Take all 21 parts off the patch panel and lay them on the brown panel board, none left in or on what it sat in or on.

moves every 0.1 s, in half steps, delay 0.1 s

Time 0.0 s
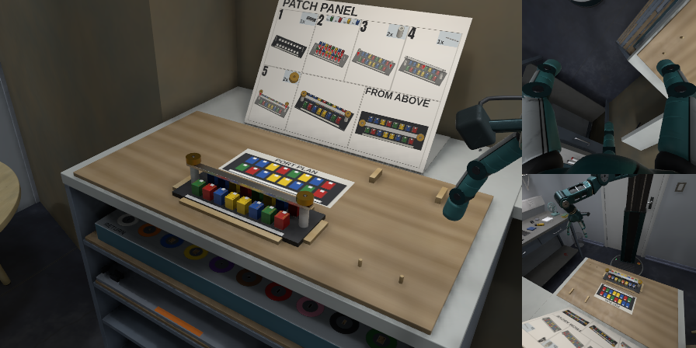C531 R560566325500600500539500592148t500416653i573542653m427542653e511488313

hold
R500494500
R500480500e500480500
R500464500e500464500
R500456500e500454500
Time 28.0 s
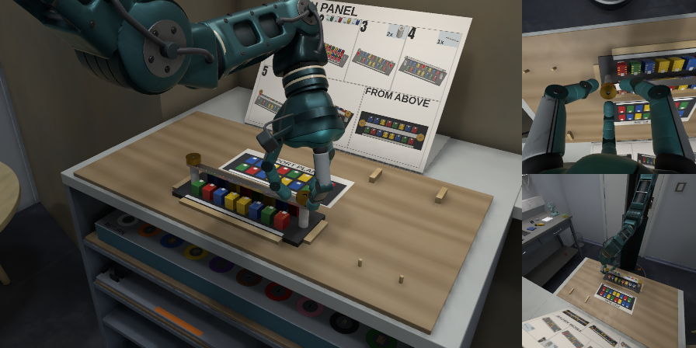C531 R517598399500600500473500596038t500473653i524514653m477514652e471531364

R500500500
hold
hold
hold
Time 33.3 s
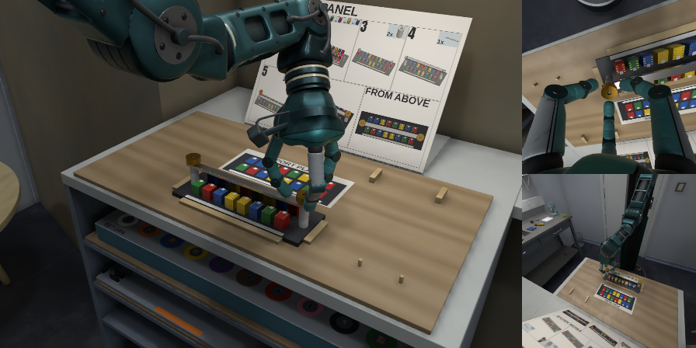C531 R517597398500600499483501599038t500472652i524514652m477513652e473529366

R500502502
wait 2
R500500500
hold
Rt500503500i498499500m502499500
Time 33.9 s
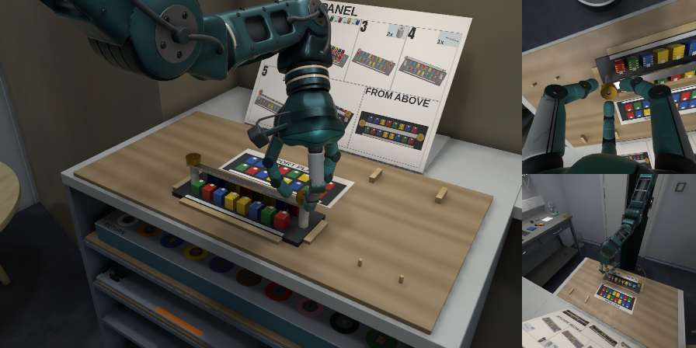C531 R517598399500600499483501598038t500472652i524514652m477513652e473529366

R500504500t500505500i497498500m503498500
R500506498
R500506498t500505500i496498500m503498500
Rt500505500i496498500m503498500
R500500500m503498500
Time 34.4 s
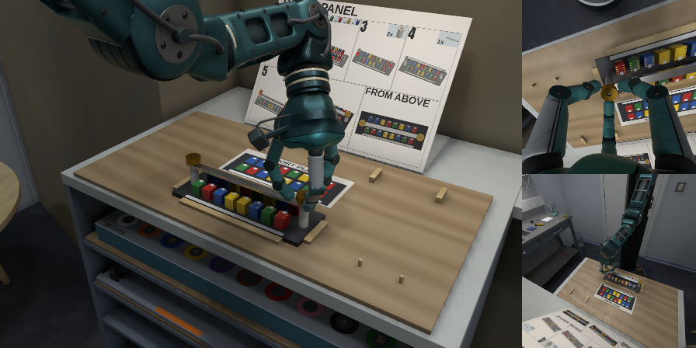C531 R517599398500600499482501598030t500478652i520512652m480512652e473529366

R500498500500492500500t500503499i497498499m503498499
R500500500500456500500t500511495i487493493m513492493
R498500502500416500500t500518491i478488487m522487487
R498498502500394500500t500515492i481489489m519489489
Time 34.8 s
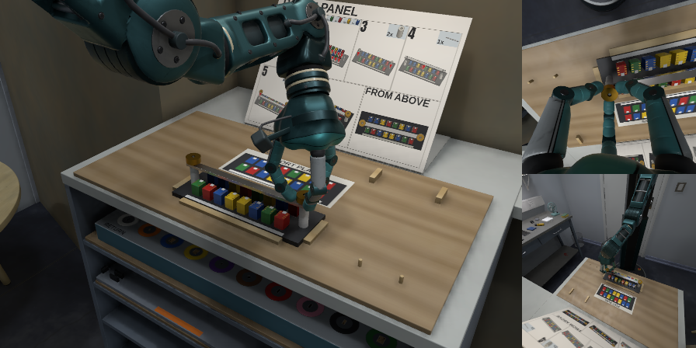C531 R517599398500600499469500595022t500482652i517510651m483510652e471531364

R498498500500390500500t500515492m519489489
R498498498502390500500
R498498498502392500500
R498498500500392500500
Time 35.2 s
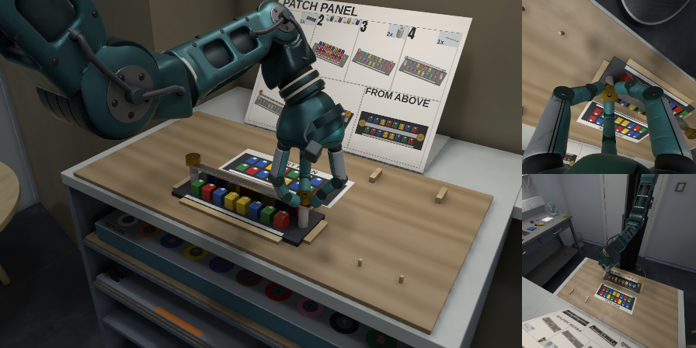C531 R517599398499600499411500545020t500483651i516509651m483510651e462541354

R498498500500392500500
R498498498502390500500
R498498498502398500500
R498498498502436500500
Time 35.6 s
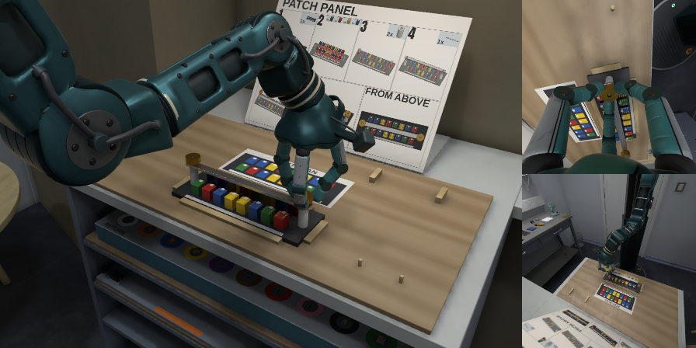C531 R517599399500600499406499466020t500482651i515509651m483510651e457546344

hold
R498498498502496502500
hold
hold
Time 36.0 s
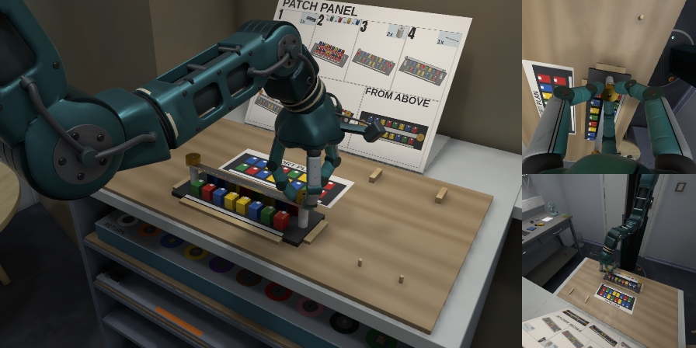C531 R517599399500600499419500441020t500482651i515509651m483510651e457547341

R498496498500504500500t500511495i487492493m514491492
R498496498500514500500t500504498i495497498m505497498
R498494498500548502500t500499500i501500500m499500500
R498494498500584502500t500499500
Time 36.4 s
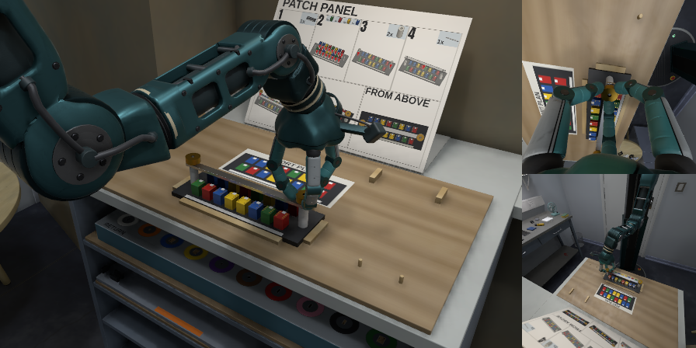C531 R517599399501600499417500444021t500482652i516509651m483510651e457547342

R498494498500604500500t500499500i502501500m499501500
R498496500500608498500t500498500i502501500m499501500
R500498502498608498500t500495500i504502500m496502500
R500500502498606500500t500494500i505503501m495503500
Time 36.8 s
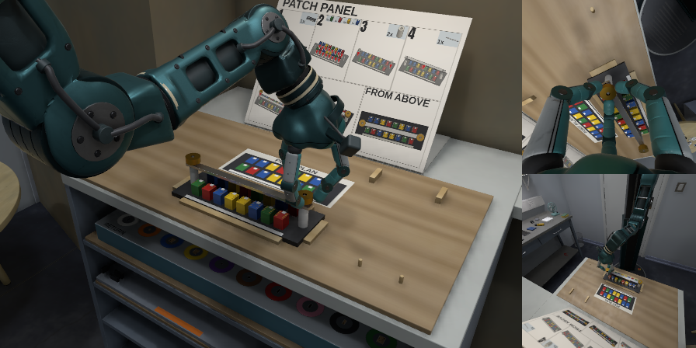C531 R517598398500600500401500511026t500479652i518510651m480511652e458544348

R500500502500606500500m496502500
R500500502500606500500i503502501
R502498502500606500500
R502498500498598500500
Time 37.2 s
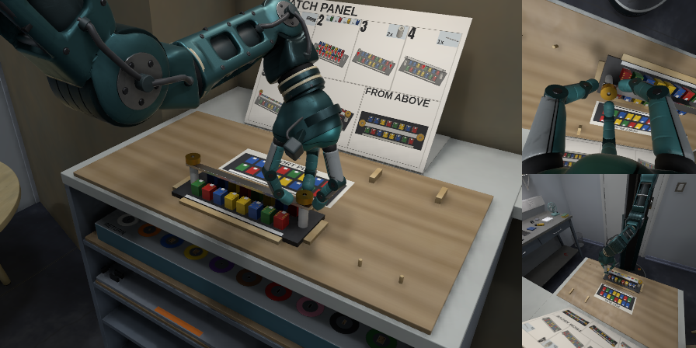C531 R517598398500600500438500579037t500473652i522513652m476514652e466537360

R500498498498562500500
R500498500
hold
hold
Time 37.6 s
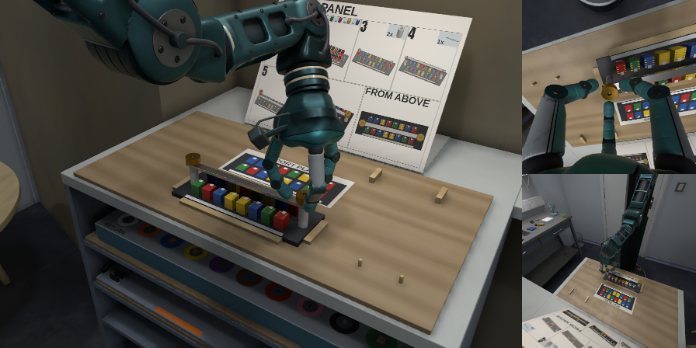C531 R517598398500600499481501598038t500473652i523513652m476514652e472530365

R498504500t500502500i498499500m502499500
R498506500t500505500i496498500m503498500
hold
R500502500t500504500i496498500m503498500
